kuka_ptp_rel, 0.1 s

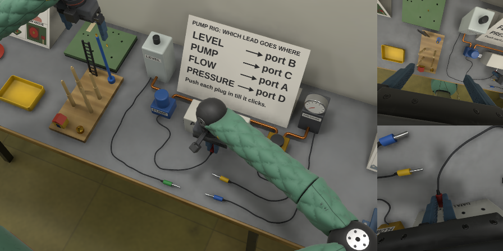R joints 93 46 -92 113 -88 89 -111, 708 -154 46, 0 0 -100, 1 100 0, 13. L joints 103 45 -72 93 -79 116 -128, 782 266 354, 0 0 -100, 0 -100 0, 110. Torso joints 475. Camera 55 -444 1411, 44 25 -86, 40 -92 -6

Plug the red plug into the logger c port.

R: PTP_REL {A1 -0.01, A2 -0.09, A3 0.02, A4 -0.23, A5 0.00, A6 0.01, A7 -0.14}
R: GRIP(0.0)
